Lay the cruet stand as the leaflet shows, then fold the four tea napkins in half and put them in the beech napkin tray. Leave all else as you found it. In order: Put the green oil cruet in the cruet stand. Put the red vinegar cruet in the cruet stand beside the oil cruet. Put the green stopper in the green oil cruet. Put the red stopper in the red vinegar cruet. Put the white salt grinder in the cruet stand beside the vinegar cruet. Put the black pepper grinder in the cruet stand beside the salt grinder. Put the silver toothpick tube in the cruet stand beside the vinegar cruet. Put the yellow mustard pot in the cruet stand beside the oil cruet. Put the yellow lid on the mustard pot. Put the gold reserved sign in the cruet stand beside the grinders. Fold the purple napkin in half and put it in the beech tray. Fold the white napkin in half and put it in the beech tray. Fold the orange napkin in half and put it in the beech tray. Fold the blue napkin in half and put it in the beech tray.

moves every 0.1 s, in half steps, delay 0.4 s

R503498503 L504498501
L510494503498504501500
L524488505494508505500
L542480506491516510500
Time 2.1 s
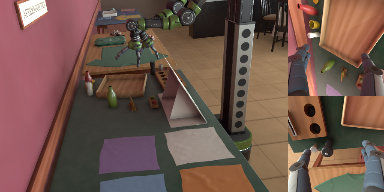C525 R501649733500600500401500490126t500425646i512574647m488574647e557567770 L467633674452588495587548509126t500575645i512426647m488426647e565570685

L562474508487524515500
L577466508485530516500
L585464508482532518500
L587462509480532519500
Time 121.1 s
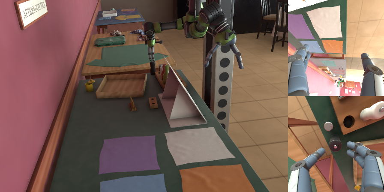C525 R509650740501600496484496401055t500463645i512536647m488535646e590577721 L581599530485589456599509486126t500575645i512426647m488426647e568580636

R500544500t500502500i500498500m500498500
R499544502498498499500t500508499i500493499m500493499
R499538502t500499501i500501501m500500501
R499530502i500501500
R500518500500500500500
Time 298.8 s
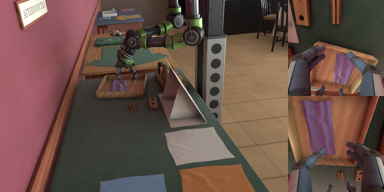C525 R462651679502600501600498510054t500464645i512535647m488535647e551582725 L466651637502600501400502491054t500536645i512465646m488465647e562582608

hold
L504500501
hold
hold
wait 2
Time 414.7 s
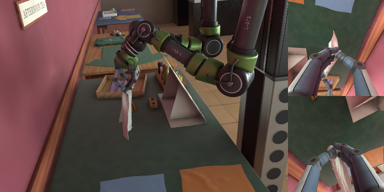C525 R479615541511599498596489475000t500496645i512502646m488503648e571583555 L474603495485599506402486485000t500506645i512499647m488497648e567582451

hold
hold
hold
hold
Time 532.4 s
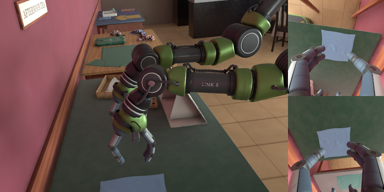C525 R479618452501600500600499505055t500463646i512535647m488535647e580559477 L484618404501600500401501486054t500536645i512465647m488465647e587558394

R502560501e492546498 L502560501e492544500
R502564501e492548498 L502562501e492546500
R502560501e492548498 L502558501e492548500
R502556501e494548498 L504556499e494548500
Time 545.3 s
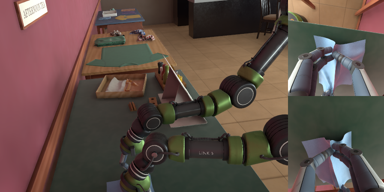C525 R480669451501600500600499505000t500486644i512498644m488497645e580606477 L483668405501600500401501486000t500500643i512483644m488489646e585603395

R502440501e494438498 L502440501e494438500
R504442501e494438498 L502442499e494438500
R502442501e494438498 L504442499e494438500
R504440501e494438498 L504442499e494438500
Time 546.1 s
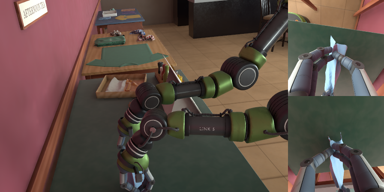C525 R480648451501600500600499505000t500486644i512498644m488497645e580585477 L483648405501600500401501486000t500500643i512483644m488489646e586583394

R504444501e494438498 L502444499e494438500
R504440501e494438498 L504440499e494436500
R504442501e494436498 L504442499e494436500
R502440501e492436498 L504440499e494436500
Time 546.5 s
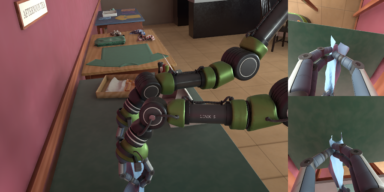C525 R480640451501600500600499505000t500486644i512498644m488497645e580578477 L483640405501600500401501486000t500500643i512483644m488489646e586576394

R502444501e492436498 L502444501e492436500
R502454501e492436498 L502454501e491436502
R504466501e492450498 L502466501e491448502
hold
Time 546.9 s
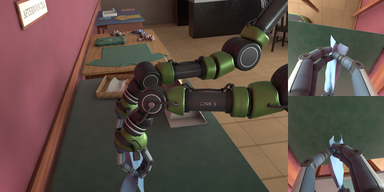C525 R480631451501600500600499505000t500486644i512498644m488497645e580569477 L483631405501600500401501486000t500500643i512483644m488489646e586567394

hold
hold
hold
hold
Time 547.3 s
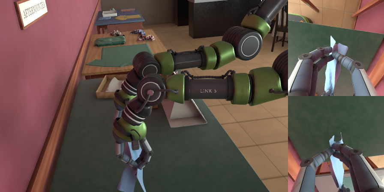C525 R480623451501600500600499505000t500486644i512498644m488497645e580559477 L483623405501600500401501486000t500500643i512483644m488489646e586557395

R506498500 L506498500
R510498501 L511498499
R516500501 L519498499
R522500502 L525500501
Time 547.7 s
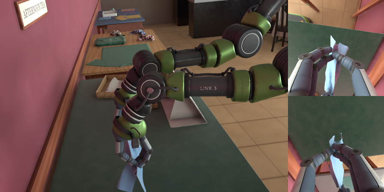C525 R480623451501600500600499505000t500486644i512498644m488497645e580559477 L483622405501600500401501486000t500500643i512483644m488489646e586556395

R530500503 L533502501
R541502504 L539502503
R549504502 L549504502
R555506504 L555506504
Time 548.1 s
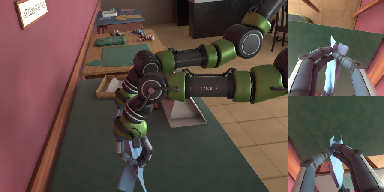C525 R481623451501600500600499505000t500486644i512498644m488497645e582561477 L484623405501600500401501486000t500500643i512483644m488489646e588558394

R563508504 L563508504
R570508504 L568508503
R576510504 L574508503
R580510505 L580510503
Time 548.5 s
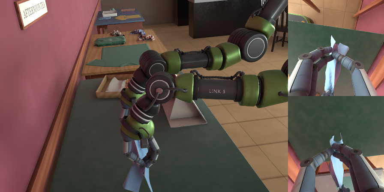C525 R486623452501600500600499505000t500486644i512498644m488497645e586564478 L489623405501600500401501486000t500500643i512483644m488489646e592562394

R584512506 L584512504
R586512505 L588512505
R590512506 L590512506
R592512506 L593512504
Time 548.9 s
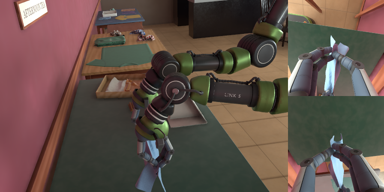C525 R498625452501600500600499505000t500486644i512498644m488497645e599572481 L501625406501600500401501486000t500500643i512483644m488489646e605571393

R594512507 L593512504
R592512506 L593512504
R593512504 L592514506
R591514504 L593514504
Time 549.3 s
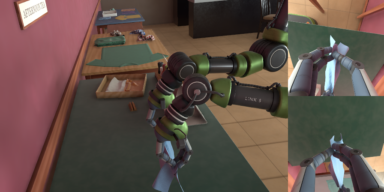C525 R511627453501600500600499505000t500486644i512498644m488497645e611578484 L515627407501600500401501486000t500500643i512483644m488489646e618577392

R588514505 L588512505
R586512507 L586512505
R582510505 L580510505
R577510506 L576510504
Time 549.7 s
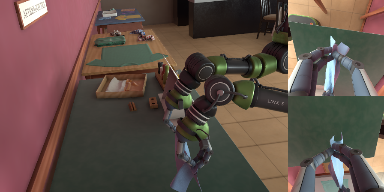C525 R524629454501600500600499505000t500486644i512498644m488497645e621581487 L527629407501600500401501486000t500500643i512483644m488489646e628580390

R570510504 L570510504
R563510504 L566510503
R557508504 L558508502
R551506503 L551506503
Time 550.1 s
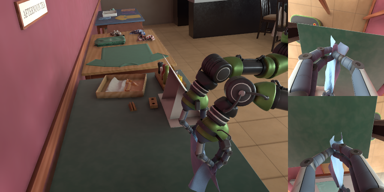C525 R538631455501600500600499505000t500486644i512498644m488497645e633583492 L541631408501600500401501486000t500500643i512483644m488489646e641582388

R543506502 L543506504
R535504502 L535504502
R524504503 L525502501
R516502501 L516500501
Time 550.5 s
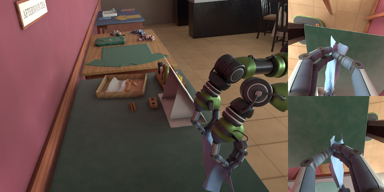C525 R549633456501600500600499505000t500486644i512498644m488497645e643583497 L552633409501600500401501486000t500500643i512483644m488489646e652583384

R510500501
hold
hold
hold
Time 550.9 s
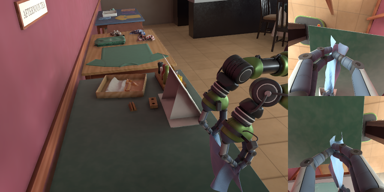C525 R554634456501600500600499505000t500486644i512498644m488497645e647583499 L557633409501600500401501486000t500500643i512483644m488489646e656583383

hold
hold
hold
hold
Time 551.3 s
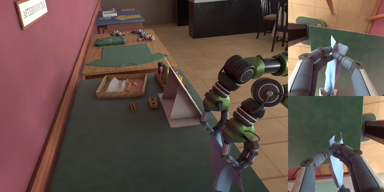C525 R555634456501600500600499505000t500486644i512498644m488497645e647582499 L558634409501600500401501486000t500500643i512483644m488489646e656583383

hold
hold
hold
hold
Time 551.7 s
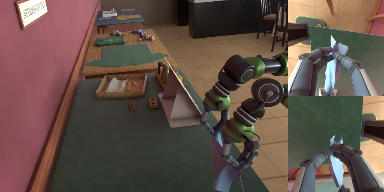C525 R555634456501600500600499505000t500486644i512498644m488497645e647582499 L558634409501600500401501486000t500500643i512483644m488489646e656583383

hold
hold
hold
hold
hold
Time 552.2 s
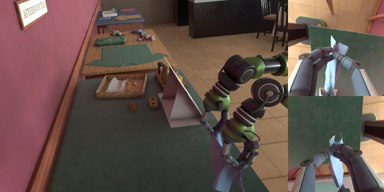C525 R555634456501600500600499505000t500486644i512498644m488497645e647582499 L558634409501600500401501486000t500500643i512483644m488489646e656583383

hold
hold
hold
hold
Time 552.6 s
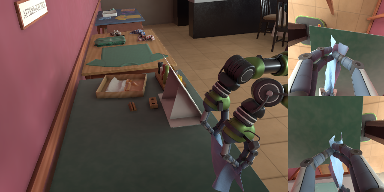C525 R555634456501600500600499505000t500486644i512498644m488497645e647582499 L558634409501600500401501486000t500500643i512483644m488489646e656583383

hold
hold
hold
hold
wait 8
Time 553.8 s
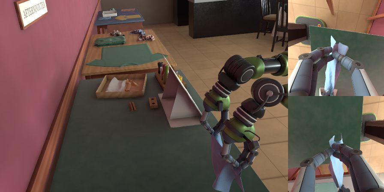C525 R555634456501600500600499505000t500486644i512498644m488497645e647582499 L558633409501600500401501486000t500500643i512483644m488489646e656583383

hold
hold
hold
hold
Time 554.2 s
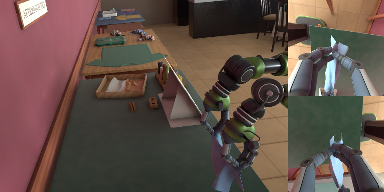C525 R555634456501600500600499505000t500486644i512498644m488497645e647582499 L558633409501600500401501486000t500500643i512483644m488489646e656583383

hold
hold
hold
hold
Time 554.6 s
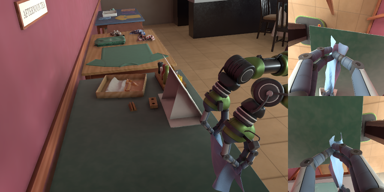C525 R555634456501600500600499505000t500486644i512498644m488497645e647582499 L558634409501600500401501486000t500500643i512483644m488489646e656583383

hold
hold
hold
hold
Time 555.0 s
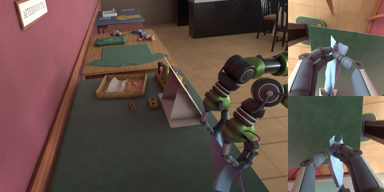C525 R555634456501600500600499505000t500486644i512498644m488497645e647582499 L558634409501600500401501486000t500500643i512483644m488489646e656583383

B500495500
B500483500
B500469500
B500456500
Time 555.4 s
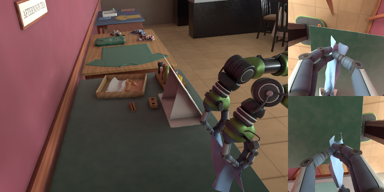C525 R555634456501600500600499505000t500486644i512498644m488497645e647582499 L558633409501600500401501486000t500500643i512483644m488489646e656583383

L502498515 B500446500
B500440500
B500439500
B500443500
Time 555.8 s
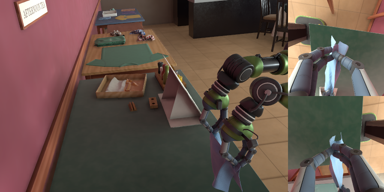C525 R554634462501600501600499505000t500486644i512498644m488497645e646582510 L557634416501600501401501486000t500500643i512483644m488489646e655583394

B500449500
B500459500
B500472500
B501487500
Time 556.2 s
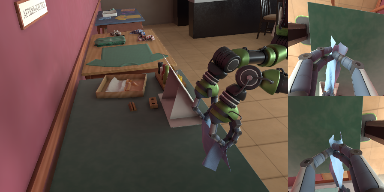C525 R552634489501600500600499505000t500486644i512498644m488497645e644582534 L555634443501600500401501486000t500500643i512484644m488489646e653583418

B504495500
B512494500
B523488500
B534481500
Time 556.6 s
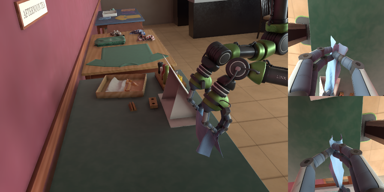C525 R550634503501600500600499505000t500486644i512498644m488497645e643583545 L554634457501600500401501486000t500500643i512484644m488489646e652583429

B542476500
B550472500
B555469500
B559467501
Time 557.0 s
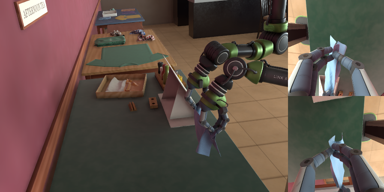C525 R547633504501600501600499505000t500486644i512498644m488497645e638582548 L551633457501600501401501486000t500500643i512484644m488489646e647583432

B560467501
B560467500
B557468500
B553471500
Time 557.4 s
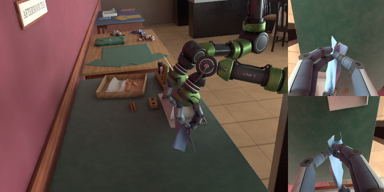C525 R522634516501600500600499505000t500486644i512498644m488497645e611582560 L525634470501600500401501486000t500499643i512484644m488489646e620583444

B546474500
B538479500
B529484500
B519490500
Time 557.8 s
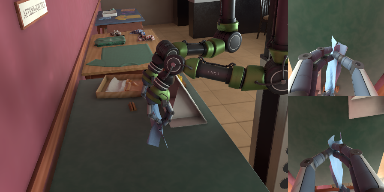C525 R500634525501600500600499505000t500486644i512498644m488497645e592582568 L503634479501600500401501486000t500500643i512484644m488490646e601583452

B508495500
B501496501
B499491500
B500483500
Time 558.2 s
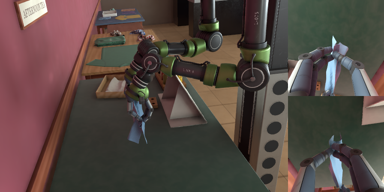C525 R481634534502600500600498505000t500486644i512498644m488497645e573582577 L484634487502600500401502486000t500500643i512484644m488490646e583583460

B501476500
B502470500
B502463500
B502457500
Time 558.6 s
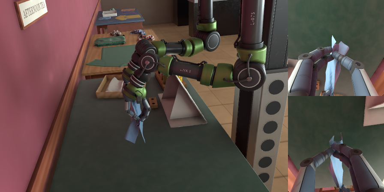C525 R481633535501600501600499506000t500486644i512498644m488497645e573582580 L485633488501600501401501486000t500500643i512484644m488490646e582583464

B502451500
B502447500
B502442500
B503438500
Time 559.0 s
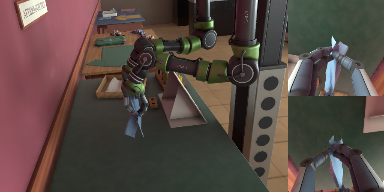C525 R479634547501600500600499505000t500486644i512498644m488497645e571582590 L482634500501600500401501486000t500500643i512484644m488490646e580583474

B503434500
B503432500
B503429500
B503428500
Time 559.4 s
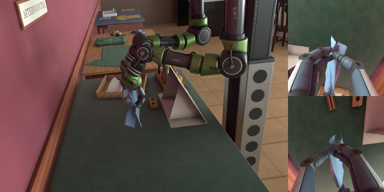C525 R476634567501600500600499506000t500486644i512498644m488497645e568582611 L480634521501600501401501486000t500500643i512484644m488490646e577583495

B503427500
B503428500
B503429500
B503430500
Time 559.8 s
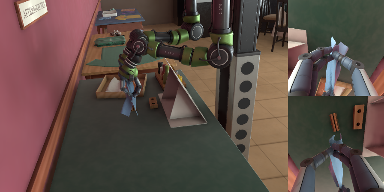C525 R472634595501600500600499506000t500486644i512498644m488497645e564583638 L475634549501600500401501486000t500500643i512484644m488490646e573583522

B503432500
B503435500
B502438500
B502442500
